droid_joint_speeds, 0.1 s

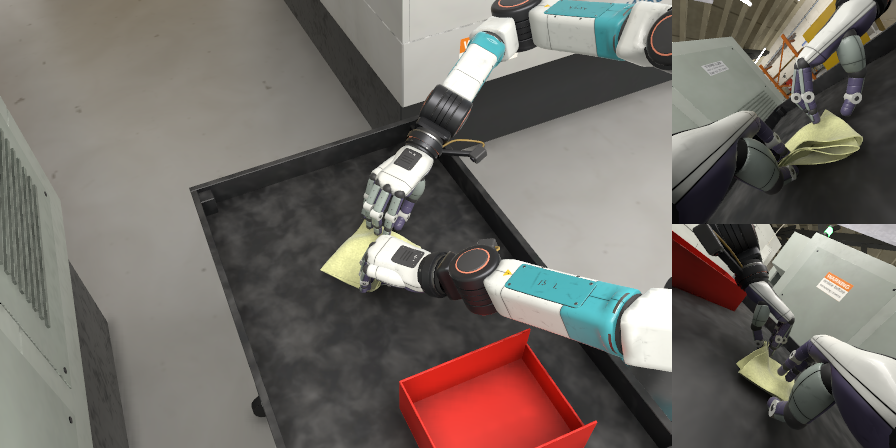R joints 39 70 -41 119 52 -29 22, 559 -226 875, 40 23 -88, 77 44 47, 33, tips 15 24 122, 21 71 123, 4 71 123, -13 72 120, -28 73 108. L joints 105 16 -119 87 16 -10 88, 621 -148 870, 25 -37 -90, -50 74 -44, 2, tips 16 -35 123, 21 -52 120, 4 -51 124, -13 -47 120, -27 -50 106. Torso joints 303. Camera 853 438 1698, -19 -64 -74, -93 36 -8

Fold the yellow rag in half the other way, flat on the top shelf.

[-0.03, 0.07, 0.03, 0.06, 0.00, 0.02, 0.04, 0.65, 0.000, 0.000, 0.000, 0.000, 0.000, 0.000, 0.000, 0.000, 0.000, 0.000, 0.000, 0.000, 0.000, 0.000, 0.000, 0.00, 0.00, 0.00, 0.00, 0.00, 0.00, 0.00, 1.00, 0.000, 0.000, 0.000, 0.000, 0.000, 0.000, 0.000, 0.000, 0.000, 0.000, 0.000, 0.000, 0.000, 0.000, 0.000, 0.000]
